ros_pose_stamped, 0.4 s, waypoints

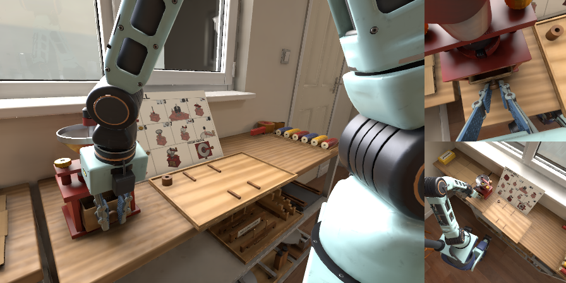R 474 92 45, 33 -10 -94, -28 -96 0, 22. Base. Camera 101 312 358, 49 -81 -32, -84 -53 5
pose: {position: {x: 0.4745, y: 0.0923, z: 0.0448}, orientation: {x: 0.975, y: -0.137, z: 0.172, w: 0.025}}
gripper: {position: 0.0217}
base: {forward: 0.0000, left: 0.0000, turn_left: 0.000}

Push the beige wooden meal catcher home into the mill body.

pose: {position: {x: 0.4851, y: 0.0895, z: 0.0448}, orientation: {x: 0.975, y: -0.141, z: 0.171, w: 0.025}}
gripper: {position: 0.0120}
base: {forward: 0.0002, left: 0.0004, turn_left: 0.000}
